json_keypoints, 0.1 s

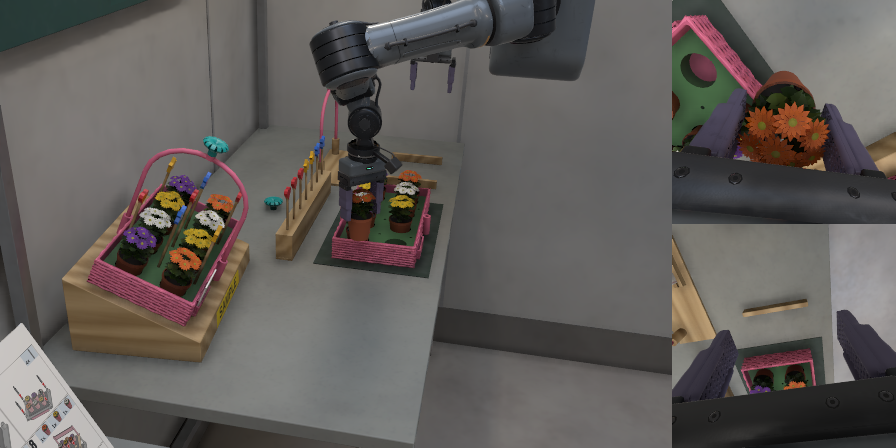R 240 -460 282, 0 0 -100, -100 -1 0, 93. L 326 162 160, 0 0 -100, 71 71 0, 68. Base. Camera 92 1612 834, 18 -88 -43, -98 -21 3
{"right": {"points": [240.1, -459.8, 401.7, 296.8, -459.7, 281.7, 183.4, -460.4, 281.7]}, "left": {"points": [326.2, 161.3, 280.0, 357.2, 192.7, 160.1, 295.3, 130.7, 159.8]}, "base": [0.0, 0.0, 0.000]}

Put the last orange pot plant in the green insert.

{"right": {"points": [240.1, -460.0, 401.6, 296.8, -459.9, 281.6, 183.4, -460.5, 281.6]}, "left": {"points": [297.2, 118.2, 287.4, 325.8, 147.5, 167.4, 267.9, 89.7, 167.4]}, "base": [-0.1, -0.1, 0.000]}
